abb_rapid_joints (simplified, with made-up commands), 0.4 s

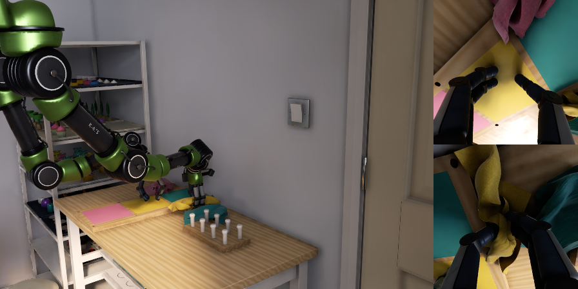R joints -16 36 55 37 -72 107, 676 12 806, 7 1 -100, -14 -99 -2, 0, tips 0 -7 145, 12 8 146, -12 4 146. L joints 1 10 97 -151 77 -46, 572 179 815, 1 -1 -100, 70 -71 2, 28, tips 0 24 146, 12 -21 147, -12 -21 147. Torso joints 600. Base. Camera -204 -1303 1383, 59 78 -21, 80 -60 -3
T_ROB_R: MoveAbsJ [-15.7,35.7,55.1,37.3,-72.4,106.7], v10, fine, tool0;
T_ROB_R: g_MoveTo 0.0;
T_ROB_R: Set_thumb [0.0,-6.9,144.7];
T_ROB_R: Set_index [11.5,7.6,146.3];
T_ROB_R: Set_middle [-11.5,3.6,146.4];
T_ROB_L: MoveAbsJ [1.2,9.6,96.6,-150.9,77.1,-45.6], v10, fine, tool0;
T_ROB_L: g_MoveTo 28.0;
T_ROB_L: Set_thumb [0.0,24.1,146.2];
T_ROB_L: Set_index [11.5,-21.2,146.6];
T_ROB_L: Set_middle [-11.5,-20.7,146.6];
Set_torso [600.3];
Set_base [0.0,0.0,0.0];

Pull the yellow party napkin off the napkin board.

T_ROB_R: MoveAbsJ [-16.0,36.1,55.2,37.1,-72.8,107.4], v10, fine, tool0;
T_ROB_R: Set_thumb [0.0,25.7,122.7];
T_ROB_R: Set_index [11.5,-19.0,131.1];
T_ROB_R: Set_middle [-11.5,-19.3,131.5];
T_ROB_L: MoveAbsJ [1.2,9.5,95.4,-151.4,76.6,-45.8], v20, fine, tool0;
T_ROB_L: g_MoveTo 29.5;
T_ROB_L: Set_thumb [0.0,22.6,146.2];
T_ROB_L: Set_index [11.5,-23.5,147.9];
T_ROB_L: Set_middle [-11.5,-25.0,147.6];
Set_base [0.1,-0.2,-0.1];
